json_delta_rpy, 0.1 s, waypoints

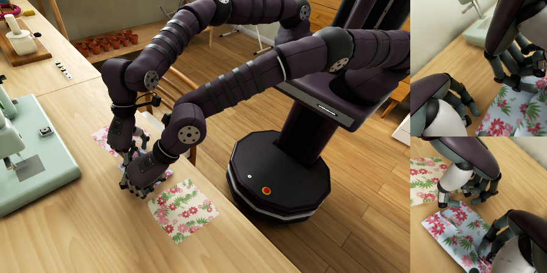R 775 -167 774, -31 3 -95, 85 46 -27, 12, tips 16 22 122, 16 62 123, 7 36 78, -9 32 70, -22 32 63. L 822 -65 767, -2 -5 -100, -96 28 0, 11, tips 16 -23 122, 16 -62 122, 7 -35 80, -9 -32 70, -22 -32 63. Camera 960 271 1335, -50 -48 -72, -75 66 7

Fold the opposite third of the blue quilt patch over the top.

{"right": {"position": {"x": 31.9, "y": -0.1, "z": 1.8}, "rotation": {"roll": 0.4, "pitch": -7.9, "yaw": 1.2}, "grip": 0.11, "thumb": {"thumb_x": -0.1, "thumb_y": -0.2, "thumb_z": -0.1}, "index": {"index_x": 0.1, "index_y": -0.4, "index_z": 0.2}, "middle": {"middle_x": 0.0, "middle_y": -0.6, "middle_z": 1.9}, "ring": {"ring_x": 0.0, "ring_y": 0.3, "ring_z": -0.4}, "little": {"little_x": 0.0, "little_y": 0.3, "little_z": -0.5}}, "left": {"position": {"x": -0.3, "y": -0.1, "z": 0.7}, "rotation": {"roll": 0.1, "pitch": 0.1, "yaw": -0.2}, "thumb": {"thumb_x": 0.4, "thumb_y": -0.1, "thumb_z": 0.0}, "index": {"index_x": 0.1, "index_y": 0.7, "index_z": 0.2}, "middle": {"middle_x": 0.0, "middle_y": -0.1, "middle_z": 0.2}, "ring": {"ring_x": 0.0, "ring_y": 0.0, "ring_z": -0.2}, "little": {"little_x": 0.0, "little_y": 0.0, "little_z": -0.8}}}
